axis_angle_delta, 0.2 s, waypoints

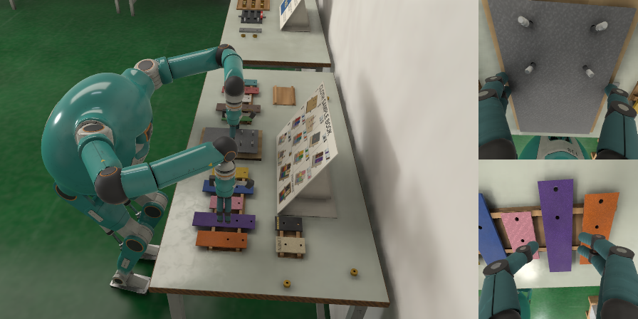R 541 -323 914, 0 0 -100, 12 -99 0, 61, tips 0 -40 145, 12 39 147, -12 39 147. L 481 78 879, -2 0 -100, 13 -99 0, 126, tips 0 81 142, 12 -81 143, -12 -81 142. Base. Camera 733 -1143 1813, -14 76 -64, 98 19 1

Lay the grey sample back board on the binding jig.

right position: 0.0 0.0 0.0; gripper: 6.1; thumb: 0.0 0.0 0.0; index: 0.0 0.0 0.0; middle: 0.0 0.0 0.0
left position: 0.0 0.0 -0.2; thumb: 0.0 -1.5 0.6; index: 0.0 1.4 0.6; middle: 0.0 0.9 0.4
